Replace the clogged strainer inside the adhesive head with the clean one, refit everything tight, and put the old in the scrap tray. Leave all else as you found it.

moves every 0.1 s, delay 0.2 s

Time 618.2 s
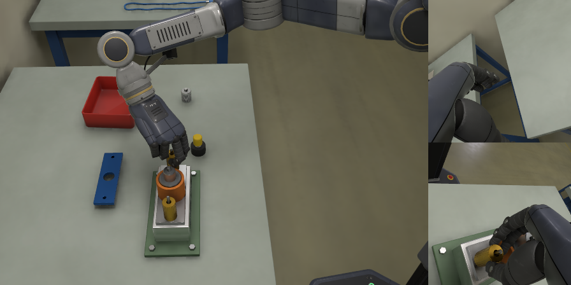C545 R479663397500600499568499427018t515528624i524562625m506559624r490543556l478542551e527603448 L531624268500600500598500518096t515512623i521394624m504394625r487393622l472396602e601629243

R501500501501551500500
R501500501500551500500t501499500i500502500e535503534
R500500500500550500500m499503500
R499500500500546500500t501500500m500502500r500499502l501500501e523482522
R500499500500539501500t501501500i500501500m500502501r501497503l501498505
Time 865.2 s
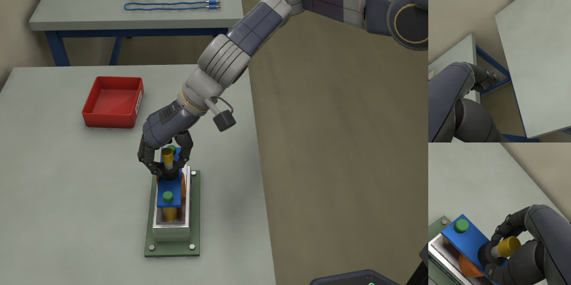C545 R480655384500600499400500492027t515526624i523568625m506567625r490542556l478541551e536606460 L532623269500600500598500518096t515512623i521394624m504394625r487393622l472396602e601629243

R500500499500557500500
R500500499501558499500e471501448
R500500500501558499500t506532488m500487495l500501500e472480450
R500500500501558499500e476465455
R500499500501556499500t510532488i498485495e482463459
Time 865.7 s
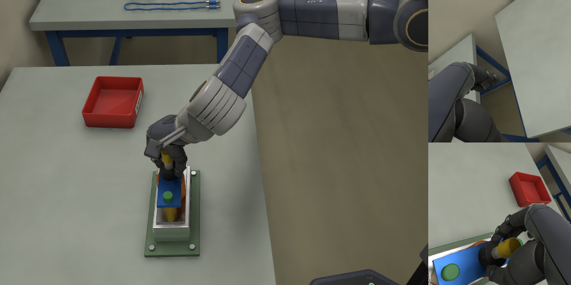C545 R480655383500600499447501584026t510525624i524567625m506566624r490543556l478541551e521606434 L532623268500600500598500518096t515512623i521394624m504394625r487393622l472396602e601629243

R501499500501536499500t514532488e490477472
R501498501500514499500t518531489m499485494
hold
hold
Rt512526492i497489497m499486495
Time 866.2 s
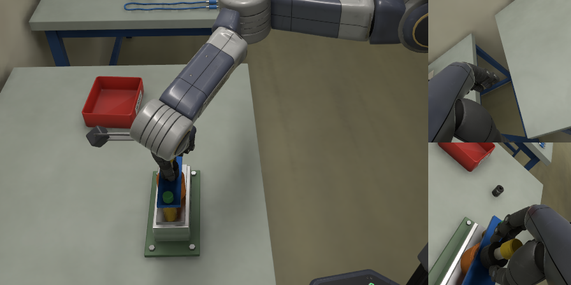C545 R479655383500600500498500600026t509526623i525566625m507568625r490543556l478542551e516595423 L531624268500600500598500518096t515512623i521394624m504394625r487393622l472396602e601629243

R502499501t504510498i499496499m499495498
R502499501500501500500t499500500i500501500m500501500
Rt499498500i500502500m500502500
Rt500497500i500503500m500503500
Rt500497500i500503500m500504500
Rt503490500i499510500m500509500r500499502l500500502
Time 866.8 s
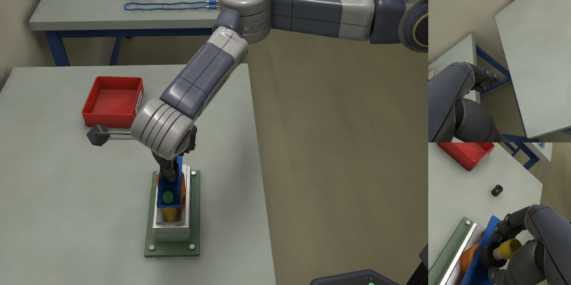C545 R479655383500600500498500600032t509523624i525569625m507570625r490543556l478542551e516595423 L531623268500600500598500518096t515512623i521394624m504394625r487393622l472396602e601629243

Rt504492500i499508500m500507500r500498506l501498505
Rt505495500r500499505l501496505
Rr500499503l501498505
R501498501r500498503l500500503
R501486501r500498504l500500503e499485499
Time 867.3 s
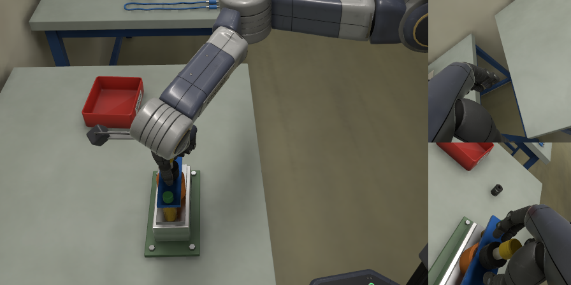C545 R479655383500600500499500600048t514515624i524578625m507579625r490541561l479539556e516596423 L531624268500600500598500518096t515512623i521394624m504394625r487393622l472396602e601629243

R501471501e499467500 Le501499500
R501462503500499500500r500500502e501461501
R501461507500497500500t501504500i499497500m499496500r500501502e504461504
R500473522500491500500t501507500m499497499r500501501e510459517
R498490539500484500500t501502500i500498500m500498500e518459532
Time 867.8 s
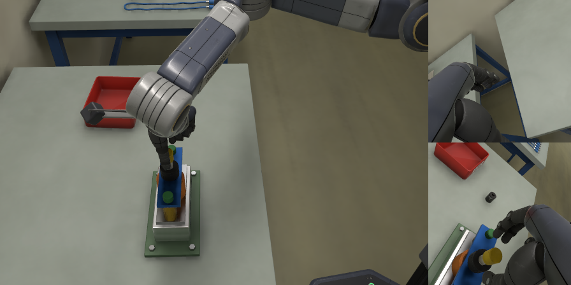C545 R479642384500600500497500600048t514515624i524578625m507579625r490539565l478539559e516584423 L531624268500600500598500518096t515512623i521394624m504394625r487393622l472396602e601629243

R498506550500477500500t501508499i500496499m500496499e522473542
R499517552500472499500t501519497i499490499m500490498r500500497l501501498e525496553
R498524550500468499500t500503500i500499500m500499500r499500500l501500500e527517557
R498528546499466500500t499494501i500503501r500500501e533525557
R498530545499466501500
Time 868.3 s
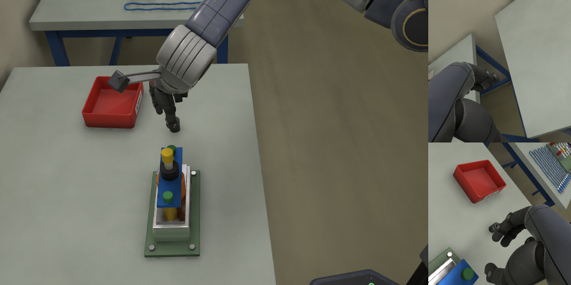C545 R478643407501600500457500590025t516530623i523569624m506570624r490540564l479539558e526568443 L531623268500600500598500518096t515512623i521394624m504394625r487393622l472396602e601629243

R498529545500466501500l500500501
R499529545500468501500
R499529545500470501500e543510530
R498528543500475501500e535508521
R498525539500481501500e524509513
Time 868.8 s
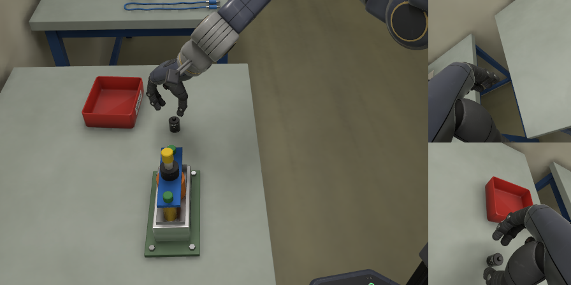C545 R476661434501600500409501542040t515520624i523574625m506574625r490540566l479539560e553579474 L531623269500600500598500518096t515512623i521394624m504394625r487393622l472396602e601629243

R498517528500489501500e514505507
R499509516500496501500e506503503
R500504507500499500500e503503502
Re501502501
hold
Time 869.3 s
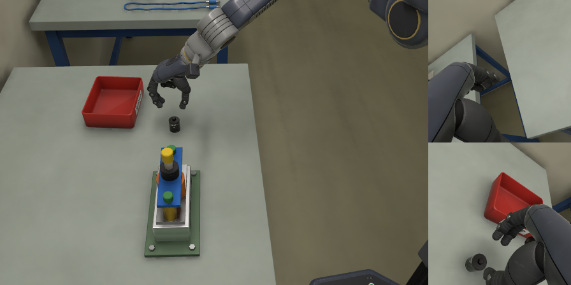C545 R475670448500600500403500523040t515520624i523574625m506574625r490540566l479539560e560582478 L531623269500600500598500518096t515512623i521394624m504394625r487393622l472396602e601629243

hold
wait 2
R500499499
hold
R500500499
hold
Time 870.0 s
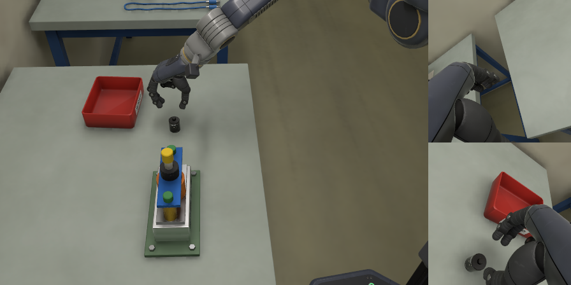C545 R474670447500600500403500523040t515520624i523574625m506574625r490540566l479539560e560582478 L531623269500600500598500518096t515512623i521394624m504394625r487393622l472396602e601629243

hold
hold
R503510500
R504521500
R503526501e497521500
R502526500e497518499
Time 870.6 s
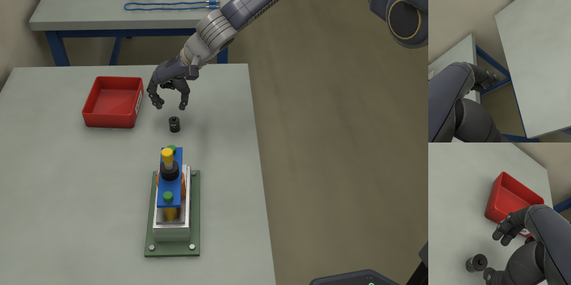C545 R474672447500600500403500523040t515520624i523574625m506574625r490540566l479539560e560584478 L531623268500600500598500518096t515512623i521394624m504394625r487393622l472396602e601629243

R501520500
R501513500
R501505500
hold
hold
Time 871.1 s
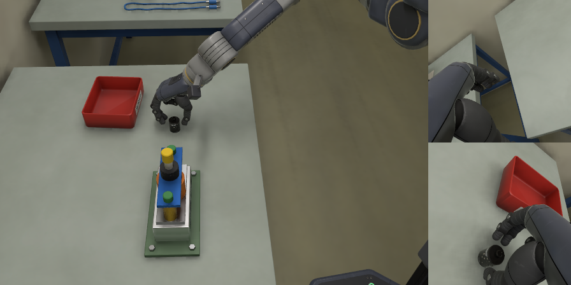C545 R475684448500600500403500523040t515520624i523574625m506574625r490540566l479539560e559593478 L531623269500600500598500518096t515512623i521394624m504394625r487393622l472396602e601629243

Rt500504500i500496500m500496500
Rt500505500i500495500
Ri500495500m500496500
Rt500504500i500495500m500496500
Rt500503500i500495500m500496500
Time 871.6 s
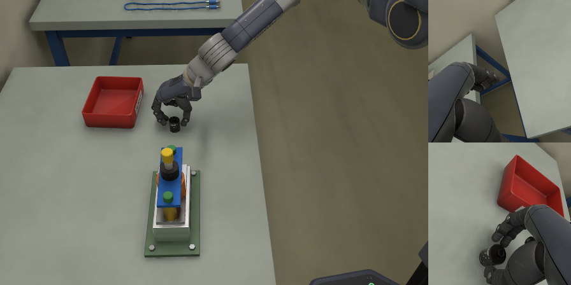C545 R475684447500600500403500523032t515524624i523570625m506570625r490540566l479539560e559593478 L531623269500600500598500518096t515512623i521394624m504394625r487393622l472396602e601629243

Rt500503500i500495500m500496500
Rt500504500i500495500m500496500
Ri500494500m500496500
Rt500499500i500499500m500496500
Rt501507498i500496498m500498499r500500499l500500499
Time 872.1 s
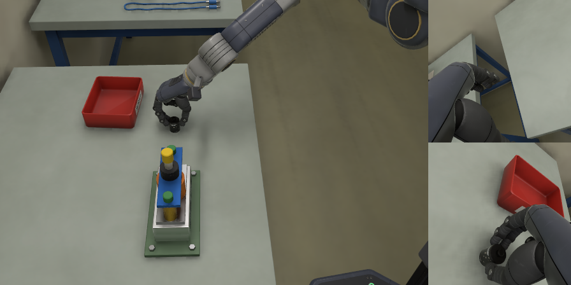C545 R475684447500600500403500523023t515526624i524564626m506565625r490540566l479539560e559593478 L531623269500600500598500518096t515512623i521394624m504394625r487393622l472396602e601629243

Rt502515496i499494498m500496498r500500497l500500497
Rt502522494i499491497m500493497l501500497
Rt502520494r500500497
R501498499i498489496m499491496r500500497l501501497
R500492500
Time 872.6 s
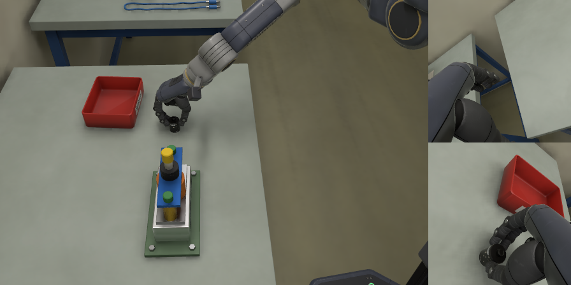C545 R475684447500600500403500523021t515529624i524564626m506565625r490540564l479539557e559593478 L531623269500600500598500518096t515512623i521394624m504394625r487393622l472396602e601629243

R497483502500501500500r500500497
R485476506500505500500i498489497m500491497r500500497l500500498
R471474511500508500500e480483490
R461475514500512500500r500501497l500500498e472487485
R456478516500514500500t501513497i499492498m500494498l500501498e469497482
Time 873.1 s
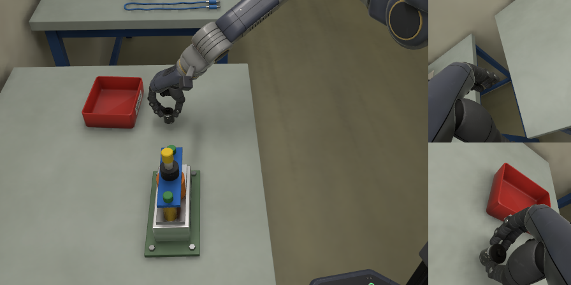C545 R468675450500600500405500530020t515529624i524563625m506564625r490540559l479540553e555587476 L532623269500600500598500518096t515512623i521394624m504394625r487393622l472396602e601629243

R453485517500515501500t501514496i499491497e466506478
R453492518501515501500t501515496m500493497r499501499e464510473
R456495517501512500500t501517495i498490497m500492497l500501499
R461497515500509501500t502519494i498489497m500491497r499501499
R474500511500505501500r500502499
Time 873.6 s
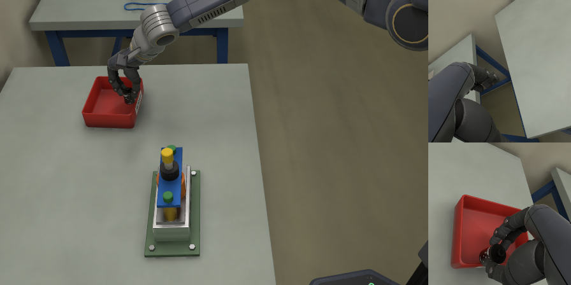C545 R442668459501600499416501554020t515528624i524563625m506564625r490541557l478541551e537590463 L531623269500600500598500518096t515512623i521394624m504394625r487393622l472396602e601629243

R486500506501502501500
R495499503
hold
Rt501516495i498491497m500493497
Rt501513497i498492498m500494498
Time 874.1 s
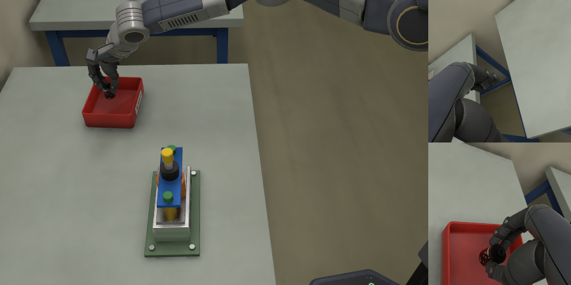C545 R433668462500600499419500558020t515528624i524563626m506564625r490543556l478542551e531594456 L531623269500600500598500518096t515512623i521394624m504394625r487393622l472396602e601629243

hold
hold
R502499500t501514496
hold
hold
